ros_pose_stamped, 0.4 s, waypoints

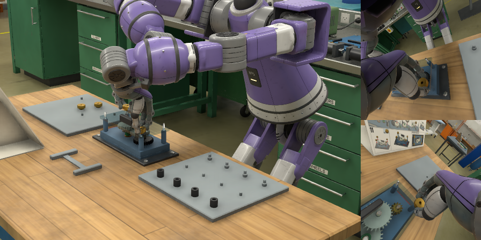R 476 -87 94, 0 0 -100, 30 -95 0, 20, tips 13 29 124, 24 63 125, 5 63 125, -10 43 56. L 551 89 95, 0 -2 -100, 89 46 0, 20, tips 16 -29 124, 24 -64 125, 6 -63 125, -10 -43 55. Base. Camera 1408 1310 662, -59 -73 -34, -78 63 1
right_pose: {position: {x: 0.4761, y: -0.0868, z: 0.0945}, orientation: {x: 0.989, y: 0.150, z: -0.001, w: 0.002}}
right_gripper: {position: 0.0197}
right_thumb: {thumb_x: 0.0134, thumb_y: 0.0286, thumb_z: 0.1236}
right_index: {index_x: 0.0237, index_y: 0.0635, index_z: 0.1251}
right_middle: {middle_x: 0.0055, middle_y: 0.0630, middle_z: 0.1250}
right_ring: {ring_x: -0.0100, ring_y: 0.0426, ring_z: 0.0559}
left_pose: {position: {x: 0.5514, y: 0.0887, z: 0.0946}, orientation: {x: 0.519, y: 0.855, z: -0.006, w: 0.006}}
left_gripper: {position: 0.0195}
left_thumb: {thumb_x: 0.0164, thumb_y: -0.0288, thumb_z: 0.1241}
left_index: {index_x: 0.0244, index_y: -0.0639, index_z: 0.1248}
left_middle: {middle_x: 0.0056, middle_y: -0.0627, middle_z: 0.1252}
left_ring: {ring_x: -0.0099, ring_y: -0.0428, ring_z: 0.0552}
base: {forward: 0.0000, left: 0.0000, turn_left: 0.000}

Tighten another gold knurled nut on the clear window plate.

right_pose: {position: {x: 0.4761, y: -0.0857, z: 0.0947}, orientation: {x: 0.894, y: 0.449, z: -0.002, w: 0.003}}
right_gripper: {position: 0.0290}
right_thumb: {thumb_x: 0.0137, thumb_y: 0.0227, thumb_z: 0.1237}
right_index: {index_x: 0.0236, index_y: 0.0695, index_z: 0.1252}
right_middle: {middle_x: 0.0054, middle_y: 0.0696, middle_z: 0.1252}
right_ring: {ring_x: -0.0100, ring_y: 0.0416, ring_z: 0.0579}
left_pose: {position: {x: 0.5510, y: 0.0893, z: 0.0947}, orientation: {x: 0.234, y: 0.972, z: 0.000, w: 0.005}}
left_gripper: {position: 0.0293}
left_thumb: {thumb_x: 0.0160, thumb_y: -0.0230, thumb_z: 0.1242}
left_index: {index_x: 0.0244, index_y: -0.0705, index_z: 0.1250}
left_middle: {middle_x: 0.0056, middle_y: -0.0704, middle_z: 0.1254}
left_ring: {ring_x: -0.0099, ring_y: -0.0418, ring_z: 0.0572}
base: {forward: -0.0006, left: 0.0002, turn_left: 0.000}
